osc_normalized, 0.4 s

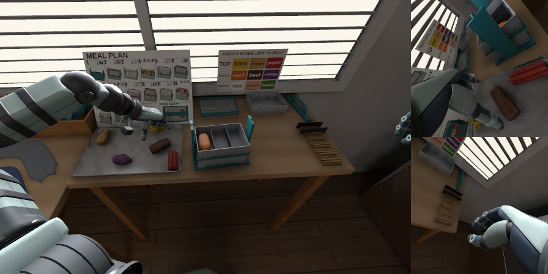R 544 -300 237, 0 0 -100, 99 -10 0, 12, tips 13 27 105, 20 52 105, 6 52 105, -8 34 55. L 474 344 90, 2 5 -100, -84 54 1, 59, tips 13 10 103, 13 -86 105, 5 -37 62, -8 -34 55. Base. Head 21 46. Camera 129 30 515, 65 25 -72, 35 -94 0

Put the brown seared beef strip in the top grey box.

[0.000, 0.000, 0.000, 0.000, 0.000, 0.000, 0.70, 0.000, 0.000, 0.000, 0.000, 0.000, 0.000, 0.000, 0.000, 0.000, 0.000, 0.000, 0.000, 0.003, 0.001, -0.139, 0.000, 0.001, -0.024, -0.46, 0.000, 0.000, 0.000, 0.000, 0.000, 0.000, 0.000, 0.000, 0.000, 0.000, 0.000, 0.000, 0.000, 0.000, 0.000, 0.000, 0.000]
